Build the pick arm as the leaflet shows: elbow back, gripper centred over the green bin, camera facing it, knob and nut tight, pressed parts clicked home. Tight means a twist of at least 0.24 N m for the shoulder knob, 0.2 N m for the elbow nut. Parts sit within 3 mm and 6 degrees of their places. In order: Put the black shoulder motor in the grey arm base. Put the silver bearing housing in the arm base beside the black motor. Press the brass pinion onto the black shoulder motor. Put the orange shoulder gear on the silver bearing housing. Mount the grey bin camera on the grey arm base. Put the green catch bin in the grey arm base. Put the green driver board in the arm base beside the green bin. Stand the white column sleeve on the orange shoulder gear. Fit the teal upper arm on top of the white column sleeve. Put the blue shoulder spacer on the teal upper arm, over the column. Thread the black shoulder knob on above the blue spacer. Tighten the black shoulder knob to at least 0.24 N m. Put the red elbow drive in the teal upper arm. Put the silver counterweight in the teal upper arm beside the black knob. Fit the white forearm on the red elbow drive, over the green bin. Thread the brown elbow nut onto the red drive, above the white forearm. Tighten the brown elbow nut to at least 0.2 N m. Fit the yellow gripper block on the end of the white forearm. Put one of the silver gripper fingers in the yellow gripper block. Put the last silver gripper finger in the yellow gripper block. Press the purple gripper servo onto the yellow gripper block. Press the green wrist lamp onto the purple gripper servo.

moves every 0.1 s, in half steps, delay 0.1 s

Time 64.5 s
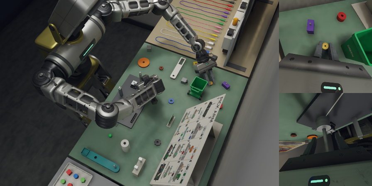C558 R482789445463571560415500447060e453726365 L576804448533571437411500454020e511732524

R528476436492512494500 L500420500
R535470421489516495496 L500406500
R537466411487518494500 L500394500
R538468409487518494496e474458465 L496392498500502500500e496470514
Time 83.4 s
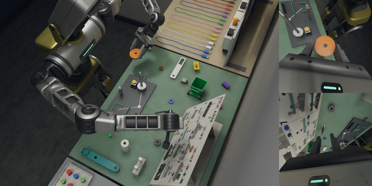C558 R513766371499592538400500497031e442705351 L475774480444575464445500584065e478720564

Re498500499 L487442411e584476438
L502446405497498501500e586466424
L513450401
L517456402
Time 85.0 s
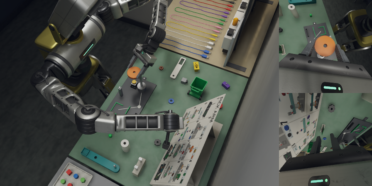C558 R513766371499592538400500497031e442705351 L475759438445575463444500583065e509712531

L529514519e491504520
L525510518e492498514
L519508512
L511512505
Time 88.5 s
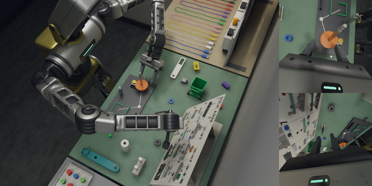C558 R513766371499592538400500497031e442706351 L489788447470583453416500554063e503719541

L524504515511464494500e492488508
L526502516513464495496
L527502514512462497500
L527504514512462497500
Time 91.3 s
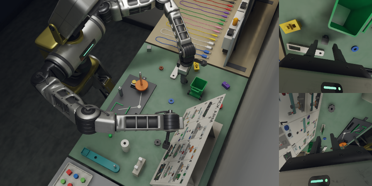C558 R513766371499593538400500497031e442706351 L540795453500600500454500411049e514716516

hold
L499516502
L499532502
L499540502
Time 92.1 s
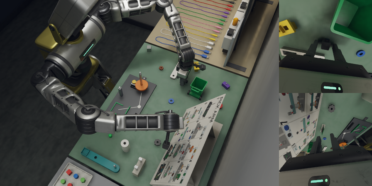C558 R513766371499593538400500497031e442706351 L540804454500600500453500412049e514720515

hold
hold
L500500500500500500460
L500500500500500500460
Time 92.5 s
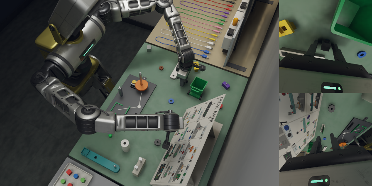C558 R513766371499593538400500497031e442706351 L540805454500600500453500412049e514721515

L500500500500500500460
L500500500500500500490
L500500500500500500490
L500500500500500500490
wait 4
L499474497
Re500498500 L496450494500504500500e498470504
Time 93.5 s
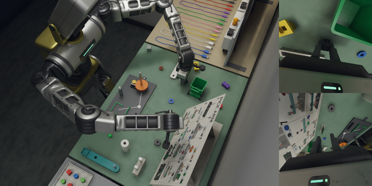C558 R513766371499593538400500497031e442706351 L540806454500600500453500412026e514721515

L487436479500516500500
L474440465502528501500
L467456455502536501500
L466472452500538500500
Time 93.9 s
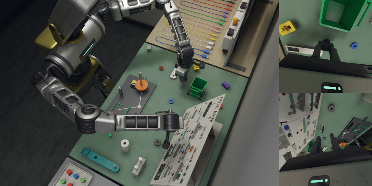C558 R513766371499593538400500497031e442705351 L537794450500600500444500417026e515715514

L467482451500538500500
L467482451500540500500
L464484453499540502500
L459484458499538502500
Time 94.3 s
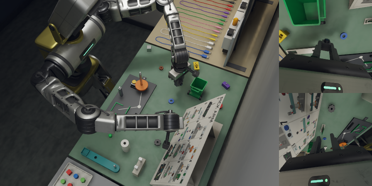C558 R513766371499593538400500497031e442705351 L530789439500600500423500437026e516713507

L455484463500538500500
L449484467500538500500
L441486474500538500500
L435486480500538500500
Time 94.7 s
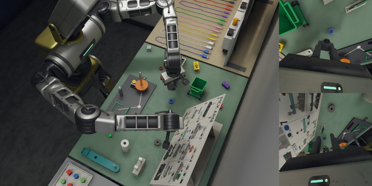C558 R513766371499593538400500497031e442705351 L521785431500600500408500461026e516711501

L426484489498538499500e497482486
L418484499499538502500
L406484509499538502500
L400484515499538502500
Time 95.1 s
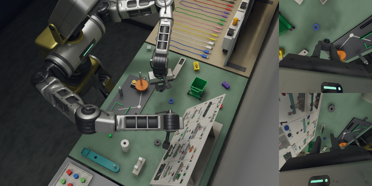C558 R513766371499592538400500497031e442705351 L505782429500600500401500488026e515708498

L393484519500540500500
L393486521502540501500
L393484521502538501500e496482465
L393484521501538503500e491480455
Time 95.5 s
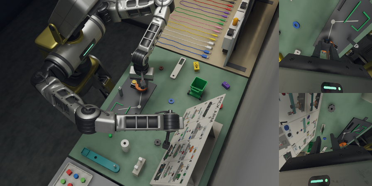C558 R513766371499592538400500497031e442705351 L483779433500600499402500518026e515706495

L397486520499536502500
L407492518500532500500
L435506513500522500500
L464518506499512502500
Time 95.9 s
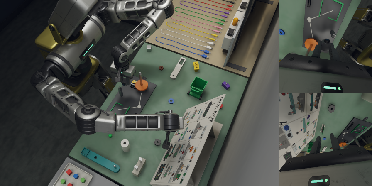C558 R513766371499593538400500497031e442705351 L461776437500600500410500543026e513702484

L488516503501506503500
L497508501
L500502500
hold
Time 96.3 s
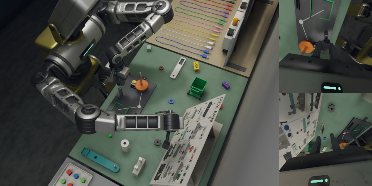C558 R513766371499593538400500497031e442705351 L457779438499600500412499548026e512704480

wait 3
L497504492
L494508484500498500500
L492510483
L492510488
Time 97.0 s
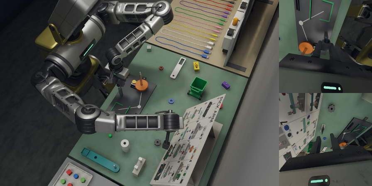C558 R513766371499593538400500497031e442705351 L456780436499600500412499548026e512705478

L496510494
L499510497
L501510498
L500510500
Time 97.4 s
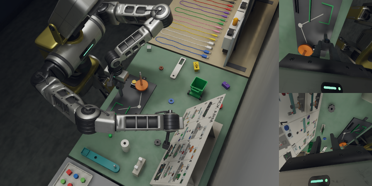C558 R513766371499593538400500497031e442705351 L455782435499600500412499547026e511706475

L500506500
hold
hold
L500504500
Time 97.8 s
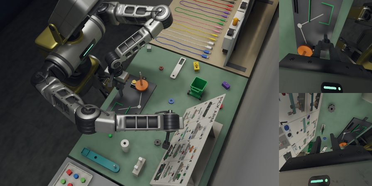C558 R513766371499593538400500497031e442705351 L455783434499600500412499547026e511707475

L500510500
L500512500
L500512500
L500516500
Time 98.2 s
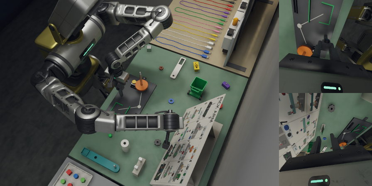C558 R512766371499593538400500497031e442705351 L455784434499600500412500547026e511708475

L500520500
L500520500
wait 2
L500512500
L500506500
L500500500
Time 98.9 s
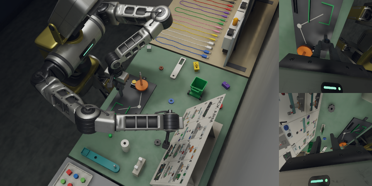C558 R512766371499593538400500497031e442706351 L455784434500600500412500547026e511708475

L500494500
hold
L500492500
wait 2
L500496500
L500500500500500500512
hold
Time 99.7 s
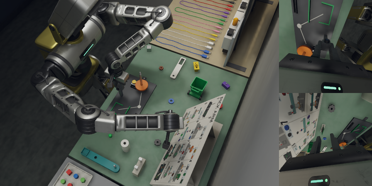C558 R513766371499593538400500497031e442705351 L455784434499600500412500547026e511708475

hold
hold
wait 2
L500476500
L506454501500500500508e498466514
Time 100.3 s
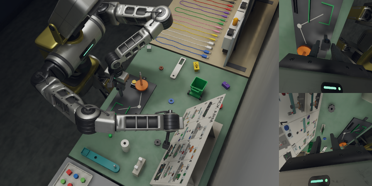C558 R513766371499592538400500497031e442705351 L455784435499600500412500547038e511708475

L535450496
L568462490500502500510
L593480486
L605494485500502500511
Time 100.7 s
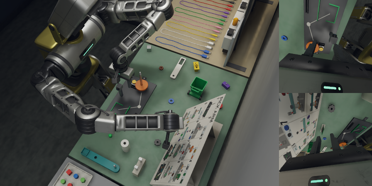C558 R513766371499592538400500497031e442705351 L465774433499600499412500548056e513702482

L610502483
L608504482501502498510
L609504485
L609504486501502498507e502508521
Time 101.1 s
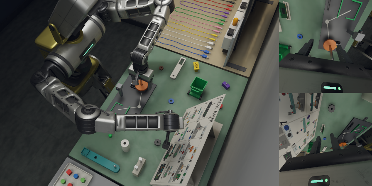C558 R513766371499593538400500497031e442705351 L488775429499600500413499549077e515705494

L610504489500504500500e501504513
L611502492500504500506
L610502498
L609504504499502497500
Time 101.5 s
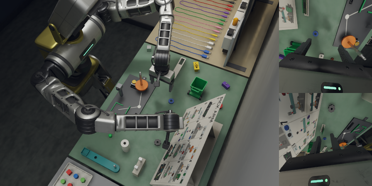C558 R513766371499593538400500497031e442705351 L511775427499600500414499551090e515706498

L610504513499502497500
L608504517499504497500
L608504523
L604504526500504500503
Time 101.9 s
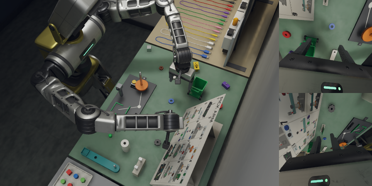C558 R513766371499593538400500497031e442705351 L534776430499600500415500553090e516710499

L599506528
L587510525501504498500
L560520518
L530528507
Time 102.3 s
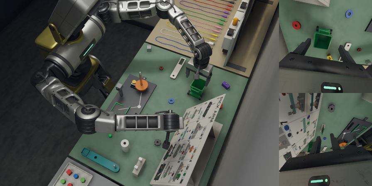C558 R513766371499593538400500497031e442705351 L554778436499600500416499554093e516713497

L511520500
hold
hold
hold
hold
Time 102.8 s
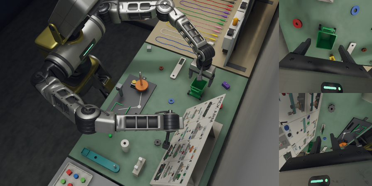C558 R513766371499593538400500497031e442705351 L557781437500600500416500555093e516715495

L499516502
L498532504
L498540504
L499536502
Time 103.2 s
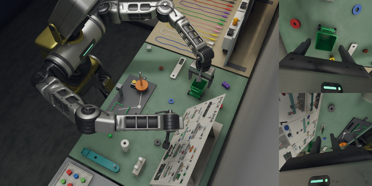C558 R513766371499593538400500497031e442705351 L556784437500600500416500555093e516717495

L500530500
L501520498
L500512500
hold
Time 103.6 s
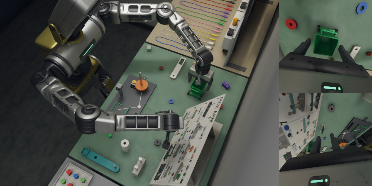C558 R513766371499593538400500497031e442705351 L556791437500600500416500555093e516720495

hold
L500498500500500500460
L500498500500500500460
L500500500500500500460
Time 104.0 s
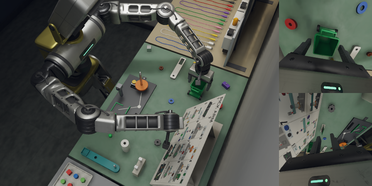C558 R513766371499593538400500497031e442705351 L556791437500600500416500555075e516720495

L498500499500500500460
L500500500500500500490
L500500500500500500490
L500500500500500500490
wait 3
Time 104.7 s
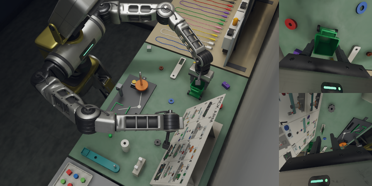C558 R513766371499593538400500497031e442705351 L556791437500600500416500555065e516720495

hold
L499478497500498500500
L492458494500494500500
L470454483500484500500
L448468473500472500500e498470504
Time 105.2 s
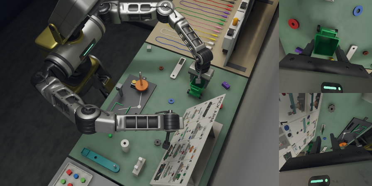C558 R513766371499592538400500497031e442705351 L556787437500600500415500553065e516718495

L436484467500466500500
L433492464500464500500
L433496464499462502500
L433496464499462502500
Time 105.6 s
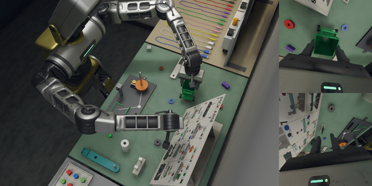C558 R513766371499593538400500497031e442706351 L542782429500600500404500529065e516713495

L433498464500464500500
L432498466500464500500
L429498469500462500500
L428496471499462502500
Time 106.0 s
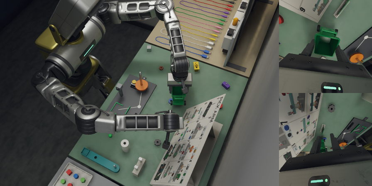C558 R513766371499592538400500497031e442706351 L527782422500600500400500502065e515711492

L424496473499462502500
L421496476500462500500
L418498482500464500500
L418498484500464500500
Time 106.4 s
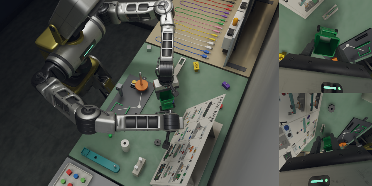C558 R513766371499592538400500497031e442706351 L511781416500600500403500475065e515709487

L414496486500462500500
L411496489500462500500
L408496495499462502500
L405498498501464503500
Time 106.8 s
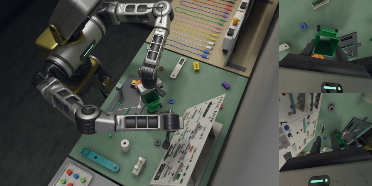C558 R513766371499592538400500497031e442706351 L492780414501600500414501450065e513707481

L404498499501464503500
L402496499500462500500
L404496499500462500500
L404498499500462500500
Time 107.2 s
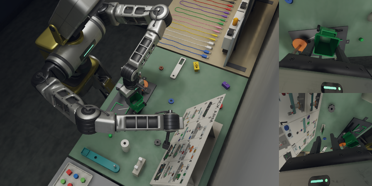C558 R513766371499593538400500497031e442706351 L472780414500600500430500428065e510705473

L409500499499464502500
L419502500499468502500e470488448
L445512500500478500500e478496460
L471522501500490500500e487508475
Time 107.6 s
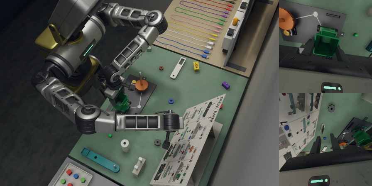C558 R513766371499592538400500497031e442706351 L454780414500600500450500414065e504702462

L489518500
L498506499
L500500500500498500500
hold
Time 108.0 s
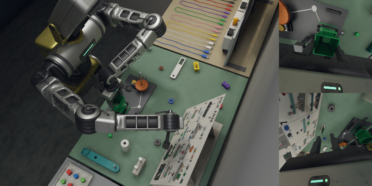C558 R513766371499593538400500497031e442705351 L451783414500600500452500412065e503704458

hold
L501504498
L501510498
L501516498
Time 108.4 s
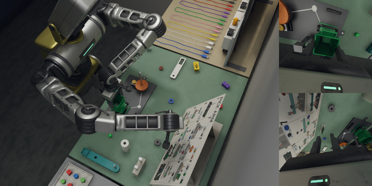C558 R513766371499593538400500497031e442705351 L451784413500600500452500412065e502704458

L500516500
L498516499
L500514500
L500512500
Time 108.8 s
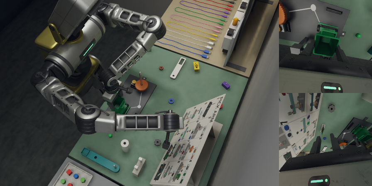C558 R513766371499593538400500497031e442705351 L451787413500600500452500412065e502706457

L500510500
hold
hold
L500502500500500500515
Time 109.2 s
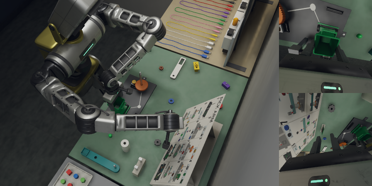C558 R513766371499593538400500497031e442705351 L451789413500600500453500412065e502707457

hold
hold
hold
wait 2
L500474500
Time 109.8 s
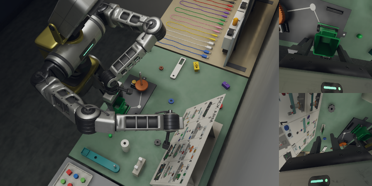C558 R513766371499592538400500497031e442705351 L451789413500600500453500412080e502707457

L506450501500500500496
L536444507
L570454515502500501493
L596472520
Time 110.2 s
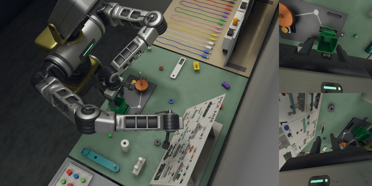C558 R512766371499592538400500497031e442705351 L454781414500600500452500412076e504703461

L607490521500500500494
L612498523
R502500501 L611498525500500500496
R503506508497504501500 L611498531
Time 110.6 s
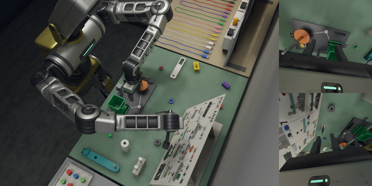C558 R513766371499592538400500497031e442705351 L479777419499600500452500412059e511702478

R505514519492512499500 L608498538501500498497
R509520530487518501500 L604498548
R511522535482524501500 L599498554e504500576
R513528541479526502500 L595498563e499498576
